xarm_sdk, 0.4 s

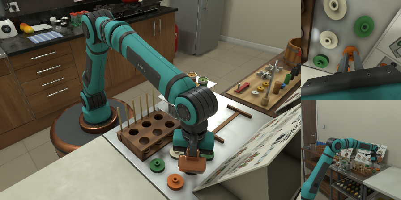R 854 -332 28, 0 0 -100, 94 34 0, 17. Camera 997 -751 570, -46 69 -56, 85 52 -5
arm.set_servo_cartesian([854.2, -332.0, 28.4, 180.0, 0.0, 109.8])
arm.set_gripper_position(131)

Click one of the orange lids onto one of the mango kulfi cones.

arm.set_servo_cartesian([845.0, -309.7, 91.9, 180.0, 0.0, 109.8])
arm.set_gripper_position(0)
